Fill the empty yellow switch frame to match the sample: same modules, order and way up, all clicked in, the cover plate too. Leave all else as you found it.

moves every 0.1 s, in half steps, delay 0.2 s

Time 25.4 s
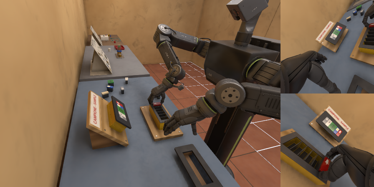C531 R526613415501600500403501477037t512513604i519563605m505563604r491536547l482535543e533533487 L537590341499600500599501485080t513510603i518411604m503410605r489410602l476412586e630544311

hold
R500522502
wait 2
R502516504t503533490i498484496m499486496
R502512504t501512498i499494499m500495499
R500506504t500499500i500501500m500501500
R500502504t500499500
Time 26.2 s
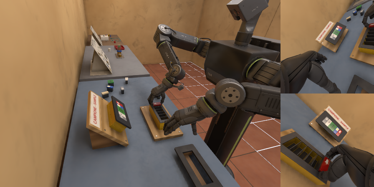C531 R526613415501600500403501478038t513513604i520563605m506563604r491536547l482535543e533534487 L537590341499600500599501485080t513510603i518411604m503410605r489410602l476412586e630544311

R502500504t500499500i500502500m500502500
R502498504t500499500i500503500m500502500
R502490504500498500500t500495499i500507500m500506500r500499501l500499501
R502482502500496500500t500496500i500507500m500506500e504484504
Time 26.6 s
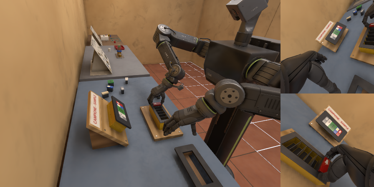C531 R525613415501600500403501477042t513509604i520564605m506565605r491536547l482535543e533534487 L536590341499600500599501485080t513510603i518411604m503410605r489410602l476412586e630544311

R500474500500494500500t500497500r500497503l500498504e505480507
R498474498t500501501i500501501m500501501r500499505l500499503e505480505
R498482500500496500500r500499505l501499505
Ri500499500
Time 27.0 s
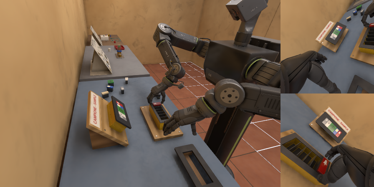C531 R525611415501600500403502476052t513506604i520570605m506570605r492535548l481534544e534531488 L536590341499600500599501485080t513510603i518411604m503410605r489410602l476412586e630544311

R500498502t500501500l501499503
Rt500502500i500499500m500497500r500500502l500500502
Rt500508500i500494500m500492500
Rt500512500i500488500m500488500
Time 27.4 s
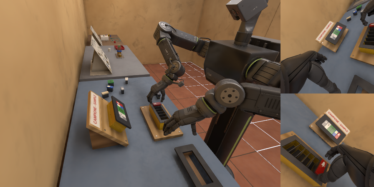C531 R525609414502600501403502474050t513507605i520570605m506570606r492534554l482533549e534530489 L536590341499600500599501485080t513510603i518411604m503410605r489410602l476412586e630544311

Rt500511500i500488500m500487500
Rt500511500i500488500m500487500
Rt500511500i500488500
Rt500510500i500494500m500494500
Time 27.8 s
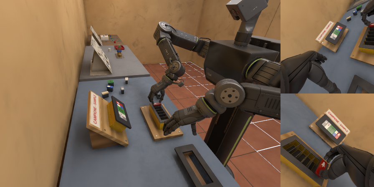C531 R525609414501600501403502474027t513518605i520559605m506558606r492534555l482533550e534530488 L536590341499600500599501485080t513510603i518411604m503410605r489410602l476412586e630544311

Rt500504500i500495500m500496500
Rm500498499
Rt500506498i499495499m499496498l500500499
Rt500502500i500499500m500499500l501500500
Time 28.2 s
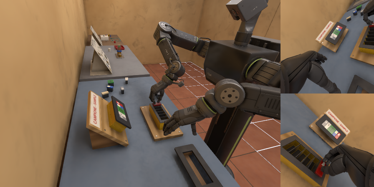C531 R525609414502600501403502474009t513528605i520550606m506549606r492534555l482533550e534530488 L536590341499600500599501485080t513510603i518411604m503410605r489410602l476412586e630544311

hold
Rm500501501
Rm500501500
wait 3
R504500504
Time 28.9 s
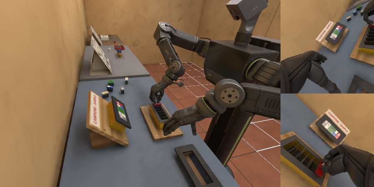C531 R525609414502600501403502474006t513530605i520549606m505549605r492534555l483533550e534530488 L536590341499600500599501485080t513510603i518411604m503410605r489410602l476412586e630544311

R506502503
R506506503
R504506504
R502506504
R502506504
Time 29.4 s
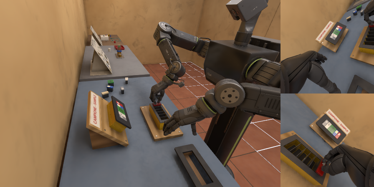C531 R526609415501600501403502474006t513530605i520549606m505549605r492534555l483533550e534530488 L536590341499600500599501485080t513510603i518411604m503410605r489410602l476412586e630544311

R500508502
R500510502
R500512502
R500512504i500500499
R502512504
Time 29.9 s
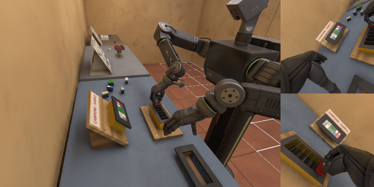C531 R526610414501600500403501474006t512530605i520549606m505549605r492534555l483533550e534531488 L536590341499600500599501485080t513510603i518411604m503410605r489410602l476412586e630544311

R502512504t500501499
R502512504
R500512502
R500512502i500501501
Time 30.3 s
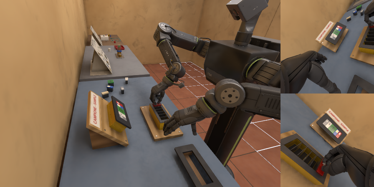C531 R526611415501600501403501474006t512530604i520549605m505549605r492534555l483533550e534531488 L536590341499600500599501485080t513510603i518411604m503410605r489410602l476412586e630544311

R500512502t501506499i499499500m500497499r500500499l500500499
Rt502512497i499496499m499494498r500500498l500500498
Rt502517494i499493497m499493496
Rt502515495i499494498m500495498r500500498l500500498
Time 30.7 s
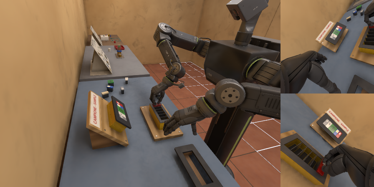C531 R526611414501600500403501474005t512530604i520549605m505547605r492534555l482533550e534532488 L537590341499600500599501485080t513510603i518411604m503410605r489410602l476412586e630544311

R496512502t501497501i501503501m501505502r500500502l500500502
Rt500491503i501505502r500500502l500500502
R498504504t500490503
R500494504t500490503i501505502
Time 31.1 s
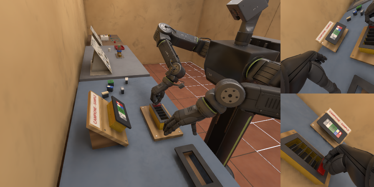C531 R526611415502600500403502474000t512536602i519544603m505545604r492534554l482533549e533532488 L536590341499600500599501485080t513510603i518411604m503410605r489410602l476412586e630544311

R501478508498500500500t500483503i501512502m500510502
R501458512t500476501i501518501m499515501e510470519
R491448529t500479499i500517500m500517500
R476454553500504500500t500485499i499516500m500517500
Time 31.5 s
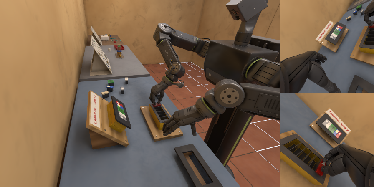C531 R525609415502600500403502474015t513525605i520553606m506552605r492534555l482533550e534531489 L536590341500600500599501485080t513510603i518411604m503410605r489410602l476412586e630544311

R458468573500508500500t500490500i499512500m500514500
R449480584500512500500t500495500
R445486585500514500500e517498579
R443490585500514500500e520498572
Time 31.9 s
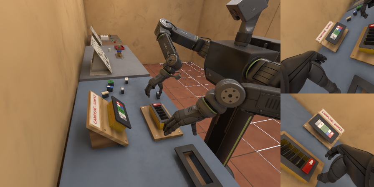C531 R521602423501600499403501477054t513506605i520572606m505572606r492534555l482533550e536527498 L536590341499600500599501485080t513510603i518411604m503410605r489410602l476412586e630544311

R441492583500514500500
R437494580500514500500
R435494578500516500500
R434494576500516502500
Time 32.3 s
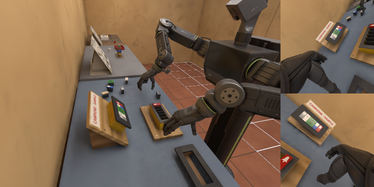C531 R510601437502600499401502484057t513505604i520574606m505574605r492534555l482533550e539527512 L536590341499600500599501485080t513510603i518411604m503410605r489410602l476412586e630544311

R434496572502516502500
R431498568502518502500
R429500563500518500500e505528528
R425504561500518500500
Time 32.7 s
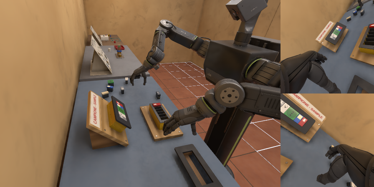C531 R498600450501600499400501494057t513505604i520574606m505574605r492534555l482533550e542529521 L536590341499600500599501485080t513510603i518411604m503410605r489410602l476412586e630544311

R422508557500518500500
R418512554500518502500
R415512550500518502500
R415512550500520502500
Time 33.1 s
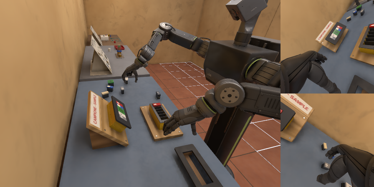C531 R485601460502600499400502504057t513505604i520574606m505574605r492534555l482533550e543533525 L536590341499600500599501485080t513510603i518411604m503410605r489410602l476412586e630544311

R417514548500520502500e483512474
R417516546500520502500
R415520544500518502500
R415524544500518502500
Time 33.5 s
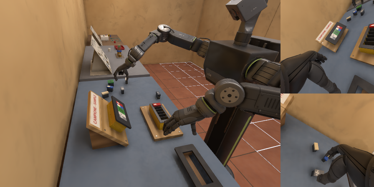C531 R470603468502600499401502516057t513505604i520574606m505574605r492534555l482533550e540536523 L536590341499600500599501485080t513510603i518411604m503410605r489410602l476412586e630544311

R422530541500518502500
R438538535500516504500
R455542525500512504500
R470544516
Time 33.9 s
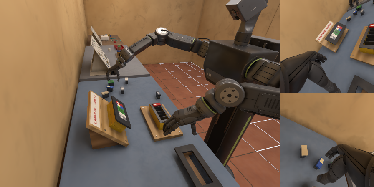C531 R455608475502600498404503526057t513505604i520574606m505574605r492534555l482533550e537541516 L536590341499600500599501485080t513510603i518411604m503410605r489410602l476412586e630544311

R479538508500504502500
R486534504
R490522501
R496512500500502502500
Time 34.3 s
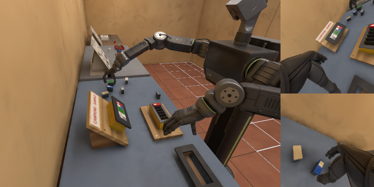C531 R449615478501600498405502531057t513505604i520574606m505574605r492534555l482533550e534547511 L536590341499600500599501485080t513510603i518411604m503410605r489410602l476412586e630544311

hold
hold
R502498502500500500500
hold
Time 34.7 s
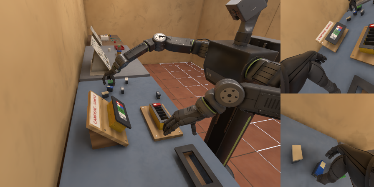C531 R448618478501600498405501531057t513505604i520574606m505574605r492534555l482533550e533549510 L536590341499600500599501485080t513510603i518411604m503410605r489410602l476412586e630544311

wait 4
R504498500
hold
hold
hold
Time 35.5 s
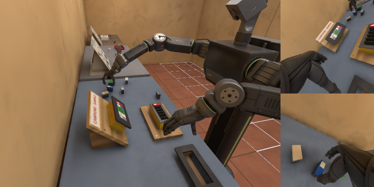C531 R448618478501600498405502531057t513505604i520574606m505574605r492534555l482533550e533549509 L536590341499600500599501485080t513510603i518411604m503410605r489410602l476412586e630544311

R504500502
R506502503502500500500
R507508505
R505512505
R504518504
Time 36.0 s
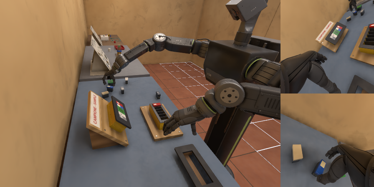C531 R448618478501600499405501531057t513505604i520574606m505574605r492534555l482533550e533549510 L536590341499600500599501485080t513510603i518411604m503410605r489410602l476412586e630544311

R502518504e497508490
R502516502e497508490
R502512502e495506489
R502508502
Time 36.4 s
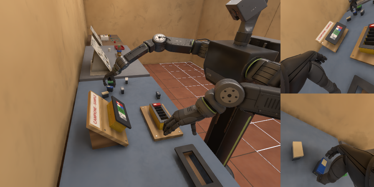C531 R449621479501600499405501531057t513505604i520574606m505574605r492534555l482533550e533550510 L536590341499600500599501485080t513510603i518411604m503410605r489410602l476412586e630544311

R502506504
hold
hold
hold
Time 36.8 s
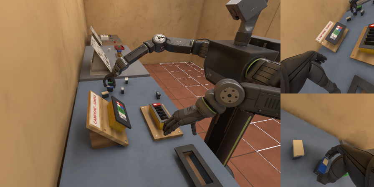C531 R448623479501600499405501531057t513505604i520574606m505574605r492534555l482533550e533551509 L536590341499600500599501485080t513510603i518411604m503410605r489410602l476412586e630544311

Rt500506500i500496500m500495500
hold
Rm500495500
Rt500505500i500496500m500495500
Rt500504500i500496500m500495500
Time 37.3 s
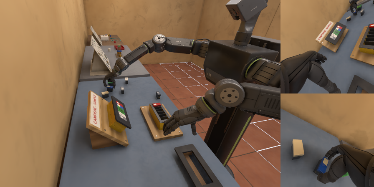C531 R448623479501600499405501531050t513508604i520571606m505571606r492534555l482533550e533551509 L536590341499600500599501485080t513510603i518411604m503410605r489410602l476412586e630544311

Rt500504500i500496500m500495500
Rt500499500i500495500m500499500
Ri500495500
Rt500501500i501500500m500499500
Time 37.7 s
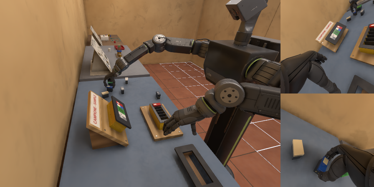C531 R448623479501600499405501531042t513512604i520567606m505566606r492534555l482533550e533551509 L536590341499600500599501485080t513510603i518411604m503410605r489410602l476412586e630544311

Rt501513498i500497499m500494498r500500499l500500499
Rt502523496i499492498m500489497r500500497l500500498
Rt502528493i499487498m500486496
Rt501523495i499489498m500488497l501500498
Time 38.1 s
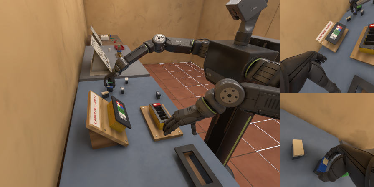C531 R448623479501600499405501531041t513512604i520565606m505565606r492534555l482533550e533551509 L536590341499600500599501485080t513510603i518411604m503410605r489410602l476412586e630544311

Rt501519496i499490498m500490497r500500498l501501498
Ri498487498m500496499r500500498
Ri497485498r500500498l500500498
Rt503516497r500500498l500500498
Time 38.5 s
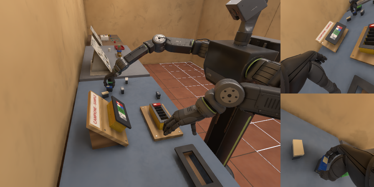C531 R448623479501600499405501531034t512516604i521567605m505559604r492534552l482533547e533551509 L536590341499600500599501485080t513510603i518411604m503410605r489410602l476412586e630544311

hold
Rt501508499i499493499m500499500
Rt499500500i501500500m501500500r500500501l500500501
Rt499499500i500501500m500501500
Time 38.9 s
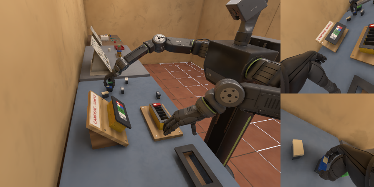C531 R448623479501600499405501531034t512516604i521567606m504559604r492534550l482534545e533551509 L536590341499600500599501485080t513510603i518411604m503410605r489410602l476412586e630544311

Rt500499500i500502500m500502500
Rt500499500i500502500m500503500
Rt500498500i500503500m500503500
Rt500492500i499507500m500510501r500500502l500500501
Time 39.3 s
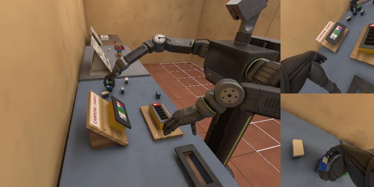C531 R448623479501600499405501531038t512514604i521568606m504560604r492534551l482534546e533551509 L536590341499600500599501485080t513510603i518411604m503410605r489410602l476412586e630544311

Rt501493500i499505500m500510501
Rt501494500i499502500m501508501l500500502
Ri499498500m501504500r500500502
hold
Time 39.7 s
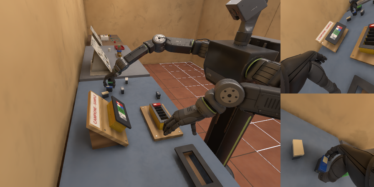C531 R448623479501600499405501531050t512509604i521574606m504569605r492534552l482534547e533551509 L536590341499600500599501485080t513510603i518411604m503410605r489410602l476412586e630544311

Rr500500502l500500501
Rl500500501
Rr500500502l501499502
Rr500500501
hold
R502498500500496500500
R498498498500488500500
